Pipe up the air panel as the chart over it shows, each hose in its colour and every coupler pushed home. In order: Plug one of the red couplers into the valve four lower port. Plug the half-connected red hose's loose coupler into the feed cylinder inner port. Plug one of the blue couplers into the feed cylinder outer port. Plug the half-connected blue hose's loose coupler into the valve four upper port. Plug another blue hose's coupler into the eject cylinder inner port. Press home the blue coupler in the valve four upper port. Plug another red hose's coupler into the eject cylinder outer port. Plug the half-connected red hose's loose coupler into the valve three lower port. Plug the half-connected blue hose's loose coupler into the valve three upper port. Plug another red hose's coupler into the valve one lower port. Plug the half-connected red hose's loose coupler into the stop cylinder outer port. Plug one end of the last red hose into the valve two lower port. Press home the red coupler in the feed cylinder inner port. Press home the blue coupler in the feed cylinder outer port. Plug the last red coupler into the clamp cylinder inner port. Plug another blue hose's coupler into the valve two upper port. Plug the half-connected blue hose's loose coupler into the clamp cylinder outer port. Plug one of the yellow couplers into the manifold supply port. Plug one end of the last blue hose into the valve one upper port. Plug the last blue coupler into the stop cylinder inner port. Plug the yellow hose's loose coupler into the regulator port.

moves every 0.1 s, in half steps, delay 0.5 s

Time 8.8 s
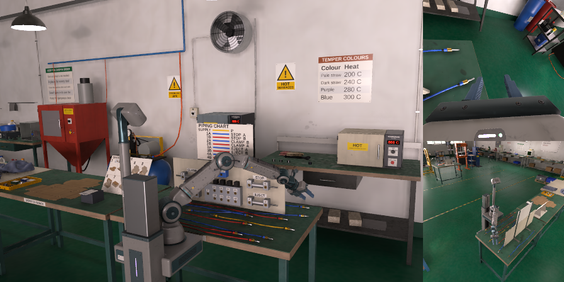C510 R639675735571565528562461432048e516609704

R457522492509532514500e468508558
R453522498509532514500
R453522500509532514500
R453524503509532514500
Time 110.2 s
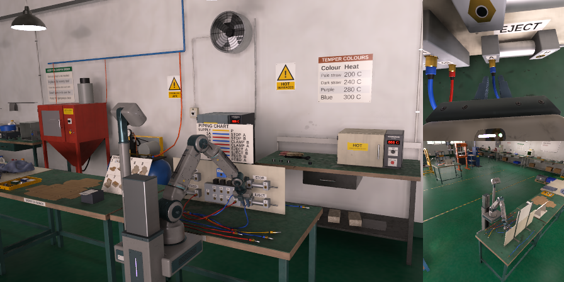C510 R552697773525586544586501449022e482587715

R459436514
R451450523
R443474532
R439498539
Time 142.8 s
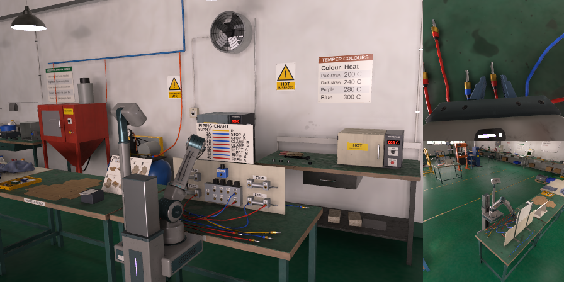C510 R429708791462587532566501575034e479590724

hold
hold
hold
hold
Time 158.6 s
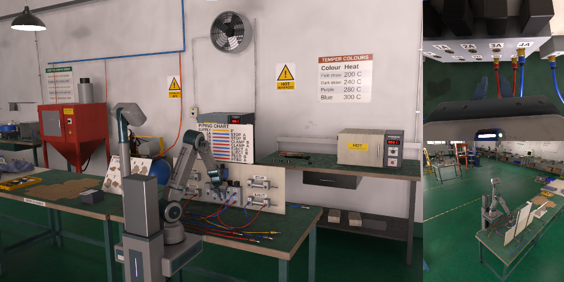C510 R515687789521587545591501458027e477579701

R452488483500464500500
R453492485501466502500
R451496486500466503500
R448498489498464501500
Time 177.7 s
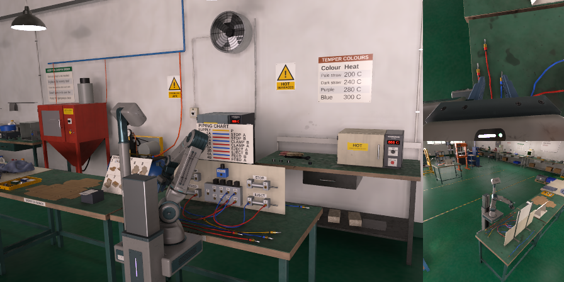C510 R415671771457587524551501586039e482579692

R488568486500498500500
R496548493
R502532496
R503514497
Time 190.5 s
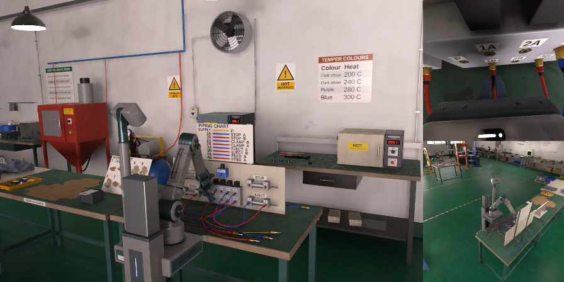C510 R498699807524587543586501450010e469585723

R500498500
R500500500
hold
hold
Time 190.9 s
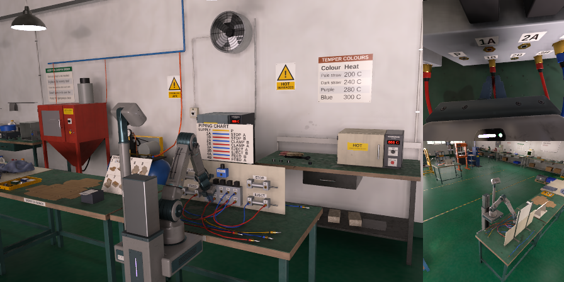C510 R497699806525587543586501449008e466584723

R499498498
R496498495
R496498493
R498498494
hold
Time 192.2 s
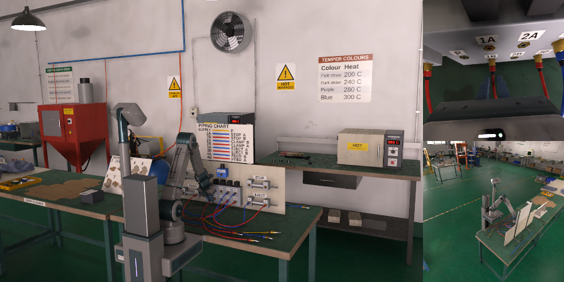C510 R497699805525586544586501450026e465584723

R499486496
R498472491500502500500
R500454479500506500500
R503442469500508500500
R510430450500514500500
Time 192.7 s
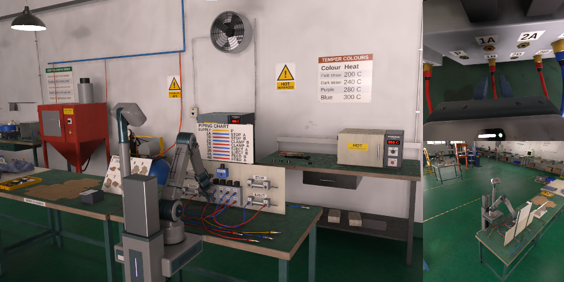C510 R497699805525586544586501450027e466584723

R514424436500522500504
R516426423500528500500
R520432418498530501500
R526438413498532501500
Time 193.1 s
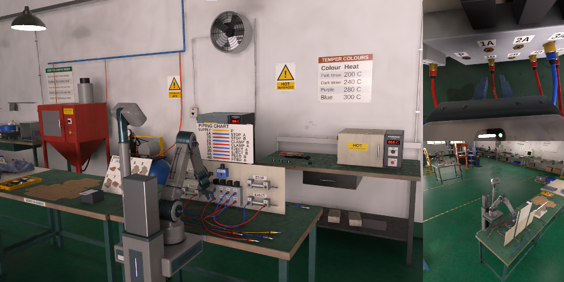C510 R497694803525586543585501448027e465581718

R529444410500534500500
R533450406500536500500
R539458404498536501500
R542470401498536501500
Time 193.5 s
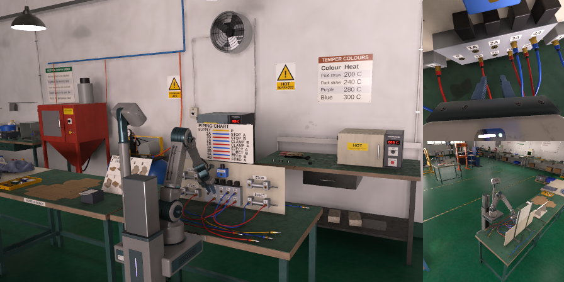C510 R499679790532586540577501436031e459574702

R545480402499536498504
R548486402499534498500
R552490406500534500500
R552498406500534500500
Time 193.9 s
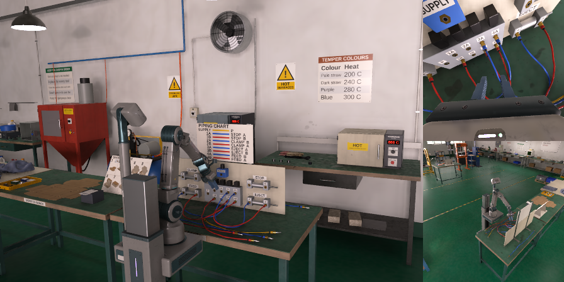C510 R505667772540586531560501420031e449570687

R552504406499532498500
R553508405497530500500
R558510404498530501500
R557512407500530500500
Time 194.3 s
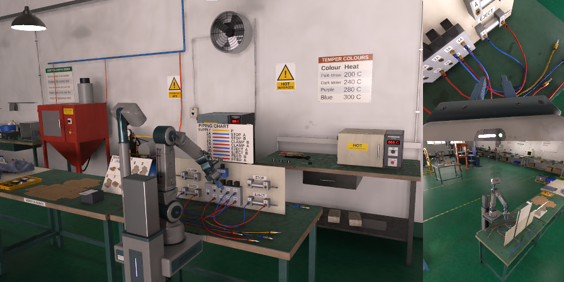C510 R514662752546586520538501407035e442569678

R556514408500530500500
R552514406500530500500
R550516405499530498500
R548522402499528498500
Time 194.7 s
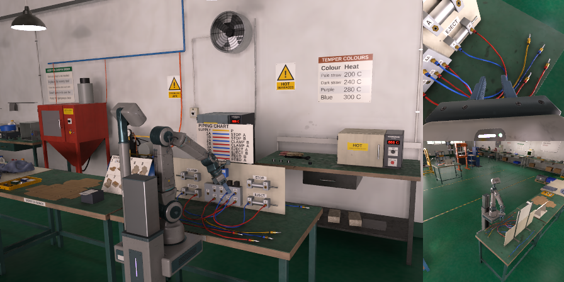C510 R525662732549586509516501401035e440569675

R545528402500528500500
R542536404500528500500
R536544409499528498500
R525558418499524498500
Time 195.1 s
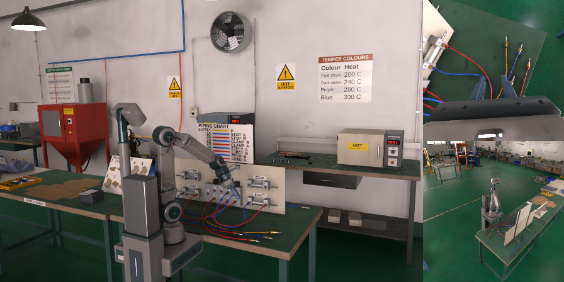C510 R537665713550587498494501400035e443569676

R513572429500518500500
R500586445500514500500
R492592460499510498500e572516523
R489582478
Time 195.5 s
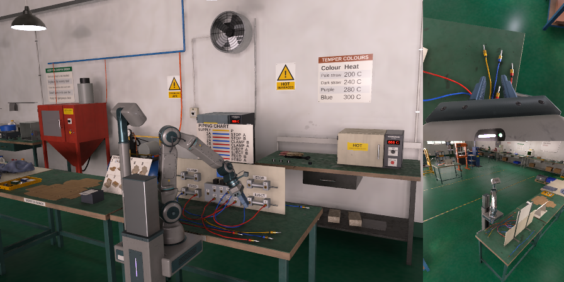C510 R546671692548587488474501404035e450569678

R490566488500502500500
R492548496
R497536500
R498520501
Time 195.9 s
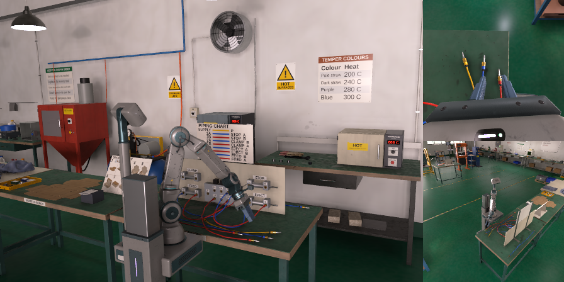C510 R550685677546587481460501408035e463571682

hold
R499500498
hold
R500500500
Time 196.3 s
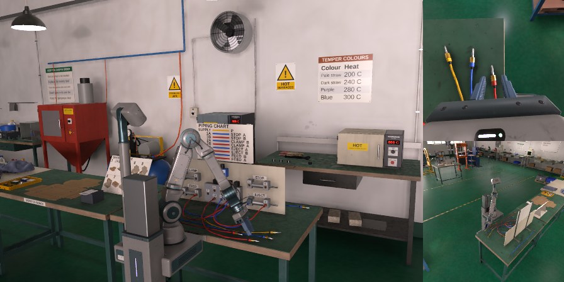C510 R548700674546587480458501409035e474575688

hold
R501508502
R506520500
R507530502501500502500
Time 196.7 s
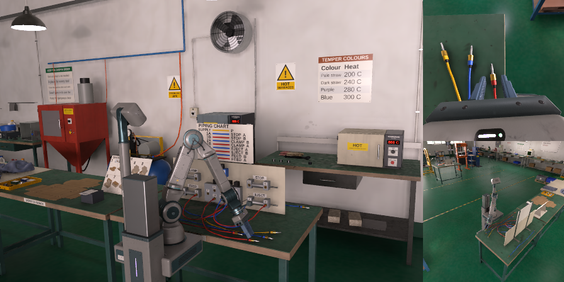C510 R547703674546586480458501409035e477576688

R505534503
R501524502
R500510500
hold
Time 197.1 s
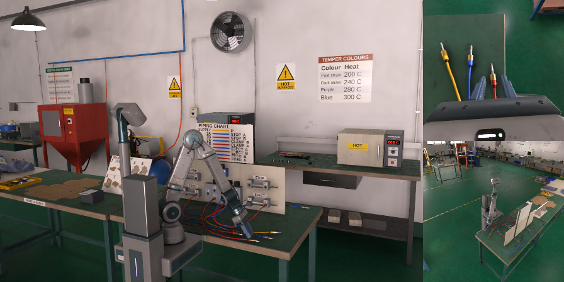C510 R547703674546586480458501409035e478576688

R500502500500500500466
hold
hold
hold
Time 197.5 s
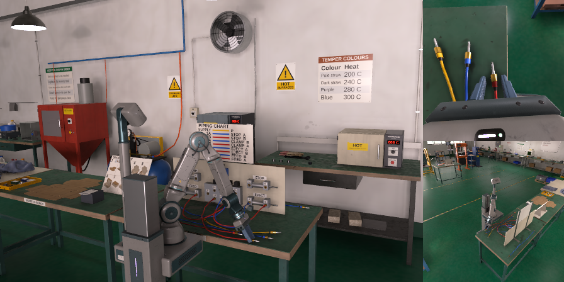C510 R548709674545587480458501409035e485579687

hold
hold
R500488503
R500474503e470490520
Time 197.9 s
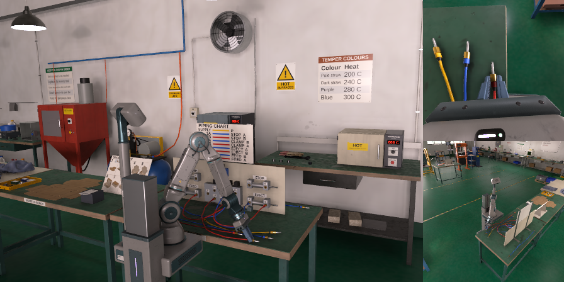C510 R548709674546587480458501409014e485579687

R500460503
R501454504500498500500
R504450505
R506440508500494500500
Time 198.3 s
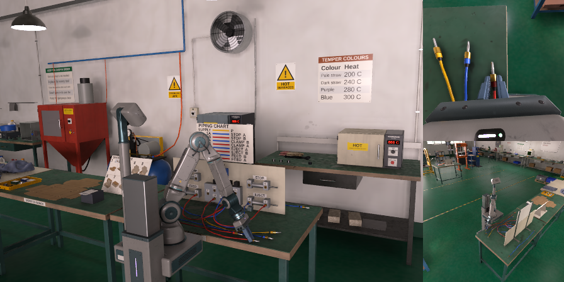C510 R548709674545587480458501409014e485579687

R506432510500492500500
R508424519498486501500
R516418534498478501500
R522418544500472500500
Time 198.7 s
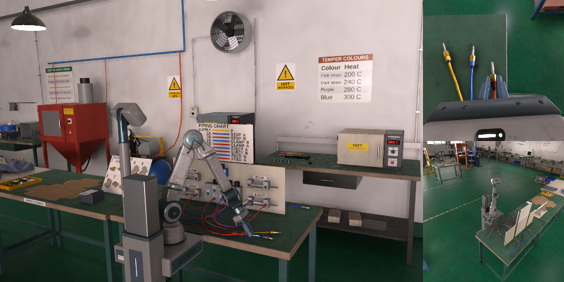C510 R548701675546587481459501409014e477576691

R523424552500468500500
R522436554500464500500
R525448555500462500500
R524460556500462500500
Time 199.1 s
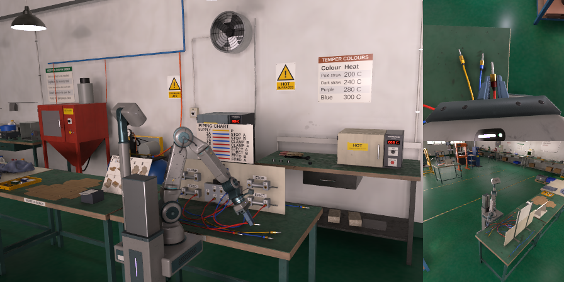C510 R550686678547587483466501406014e465572683

R521468558500462500500
R515474561500462500500
R512480561500462500500
R512484561500462500500
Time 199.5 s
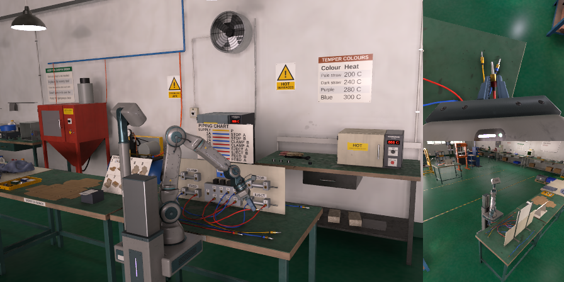C510 R555671689550587495488501401014e456570679

R511488559500464500500
R509490560501464502500
R509492563502462499500
R507496564502462499500
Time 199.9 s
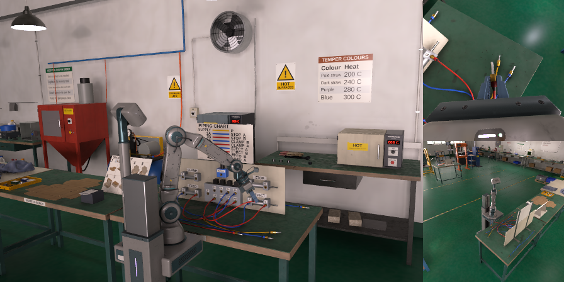C510 R559665701549587508515501401014e456570680

R507498564500462500500
R512498563500464500500
R513500562500464500500
R516504568500464500500
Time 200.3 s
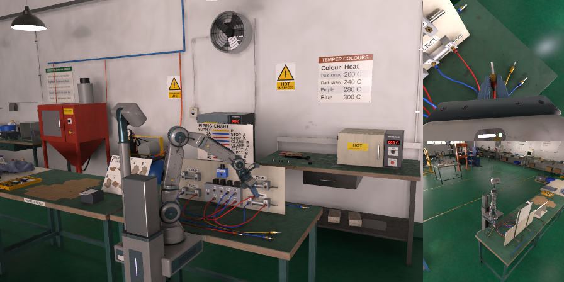C510 R561662713545587521541501409014e459571681

R518508574500462500500e558518506
R524516582500466500500
R533518585500470500500
R534518584500478500500
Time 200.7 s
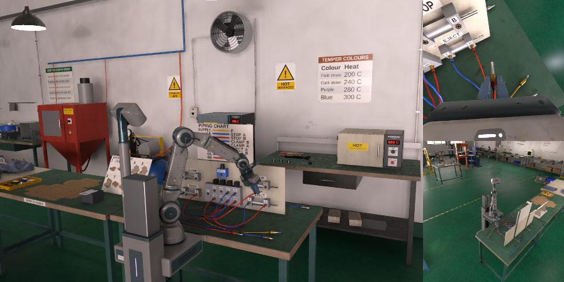C510 R563662727538587532564501423014e465572683

R533514569500486500500
R527510548
R520506530
R513504518500498500500
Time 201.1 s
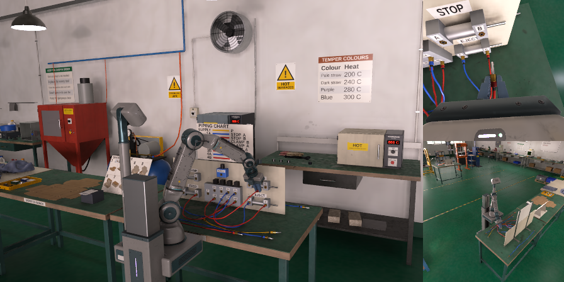C510 R568664742528587540581501441014e477576685

hold
hold
hold
hold
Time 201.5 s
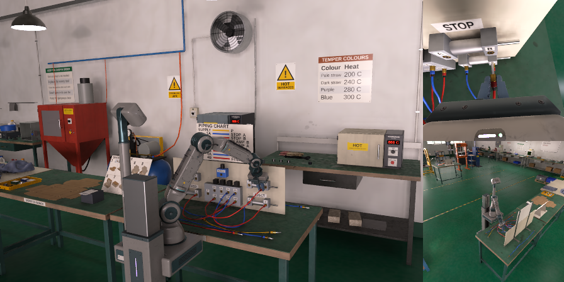C510 R574667755524587542586501449014e488582691

hold
hold
hold
R502498499
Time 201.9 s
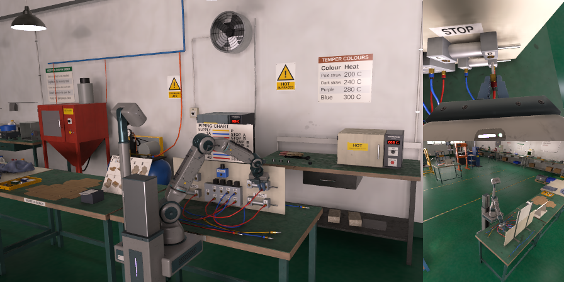C510 R575667757524587543586501450014e490583692

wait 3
R498502504
R499504508502502499500
R501502510
R503500510
R505500509
R504500507
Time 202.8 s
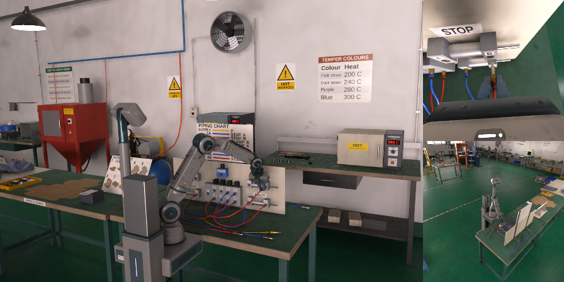C510 R575667757524587543586501450014e490583692

R504500505
R504498505
R504500505
R502500506
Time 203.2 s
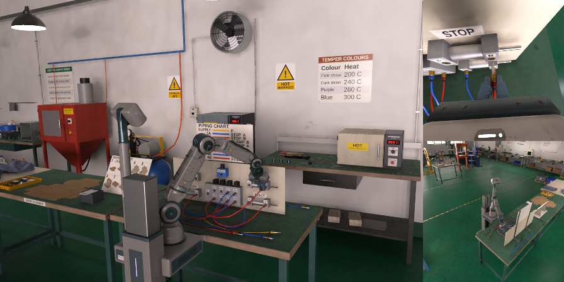C510 R576667758525587543586501449014e491583693

R502500506
R505502509
R505502506
R504500505
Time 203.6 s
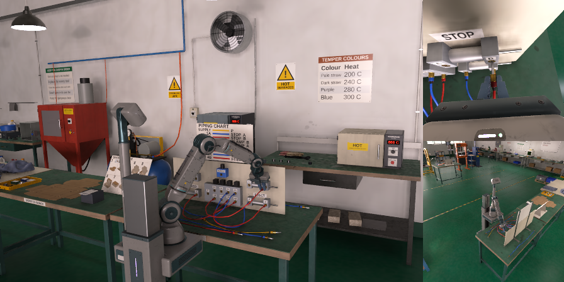C510 R576668760525587543586501449014e492584693

R503500503
hold
R502500499
hold
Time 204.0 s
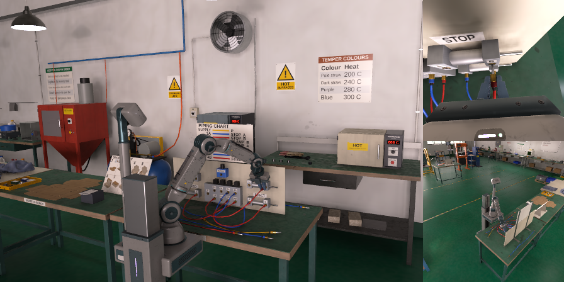C510 R577668761525587543586501449014e492585694

hold
R504500502
R505500506
R506500508
R506500508
R508500509
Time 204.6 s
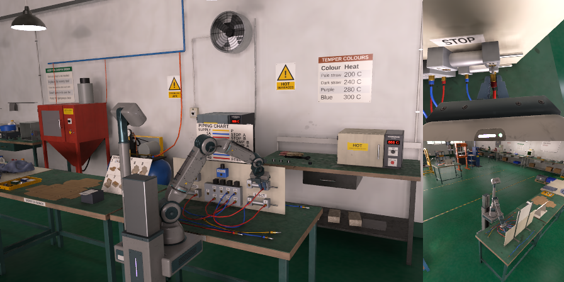C510 R577668762525587543586501449014e493585695

R508500512
R506500513
R505500512
R505500512
